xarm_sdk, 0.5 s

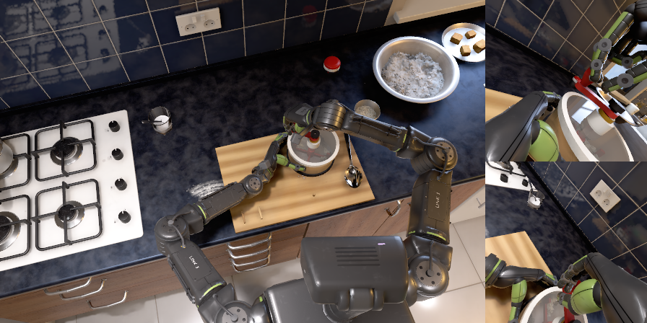R 556 -83 178, -1 0 -100, 91 41 -1, 4, tips 15 37 125, 24 56 125, 6 56 125, -10 40 66, -22 39 59. L 550 -103 67, -1 -97 -26, -100 1 0, 96, tips 15 25 115, 21 -113 121, 4 -111 122, -12 -112 118, -27 -103 103. Base. Camera -39 186 1263, 44 -7 -89, -25 -97 -4
right.set_servo_cartesian([556.1, -82.8, 177.7, -179.5, 0.1, 114.5])
right.set_gripper_position(34)
right.move_thumb(14.8, 37.1, 124.6)
right.move_index(23.6, 55.9, 125.3)
right.move_middle(6.5, 56.0, 125.0)
right.move_ring(-9.8, 40.2, 65.8)
right.move_little(-21.7, 39.1, 59.2)
left.set_servo_cartesian([550.1, -103.1, 66.6, 179.8, -74.9, -90.3])
left.set_gripper_position(850)
left.move_thumb(14.5, 24.8, 115.2)
left.move_index(21.3, -112.9, 120.5)
left.move_middle(4.1, -111.3, 122.3)
left.move_ring(-12.3, -112.0, 118.1)
left.move_little(-27.4, -103.1, 102.9)
base.move(0.0, 0.0, 0.0)

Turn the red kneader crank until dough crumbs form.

right.set_servo_cartesian([624.9, -165.6, 179.0, -180.0, 0.1, 114.5])
right.set_gripper_position(41)
right.move_thumb(14.1, 36.8, 124.9)
right.move_index(23.5, 56.5, 125.5)
right.move_middle(5.9, 56.8, 125.2)
right.move_little(-21.5, 39.1, 59.2)
left.set_servo_cartesian([549.8, -104.6, 66.7, 180.2, -74.8, -90.7])
left.move_thumb(14.6, 23.3, 115.9)
left.move_index(21.7, -105.3, 123.4)
left.move_middle(4.1, -108.2, 122.9)
left.move_little(-27.6, -104.2, 102.7)
base.move(0.0, 0.2, 0.0)
